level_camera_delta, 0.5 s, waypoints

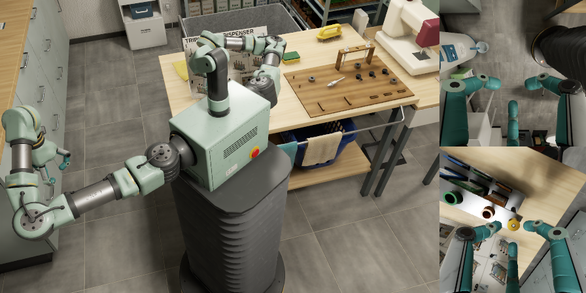R -84 1066 1336, 0 100 0, -100 0 -5, 44, tips 0 -30 147, 26 15 147, -26 15 146. L -572 916 736, 0 100 0, 73 0 69, 44, tips 0 30 132, 26 -15 133, -26 -15 133. Base. Camera 1231, -3 74 67, 100 4 0

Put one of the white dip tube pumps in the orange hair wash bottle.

R498500499500500500499i500500500m500500500 L498501499500500500499t500500500i500500500m500500500 B470466499
